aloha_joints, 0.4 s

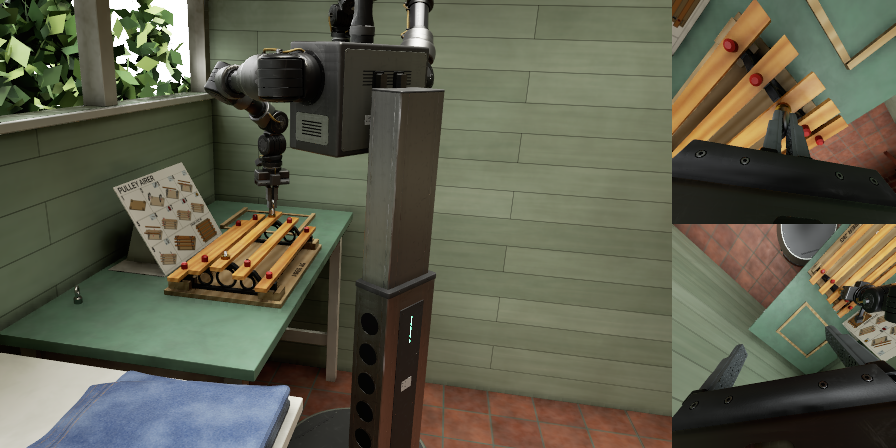R joints -21 146 38 117 -63 45 159, 428 -319 562, 0 0 -100, 0 100 0, 110. L joints 87 -12 -123 80 -57 2 -19, 466 -43 142, 1 -1 -100, -37 -93 0, 8. Torso joints 935. Base. Camera -946 1123 642, 66 -69 -30, -72 -69 3
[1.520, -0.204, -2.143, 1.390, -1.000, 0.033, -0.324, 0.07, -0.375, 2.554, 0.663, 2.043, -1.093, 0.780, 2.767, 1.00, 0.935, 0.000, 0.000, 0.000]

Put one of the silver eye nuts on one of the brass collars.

[1.515, -0.204, -2.153, 1.382, -0.998, 0.041, -1.104, 0.00, -0.377, 2.557, 0.664, 2.041, -1.092, 0.780, 2.769, 1.00, 0.935, 0.000, 0.000, 0.000]
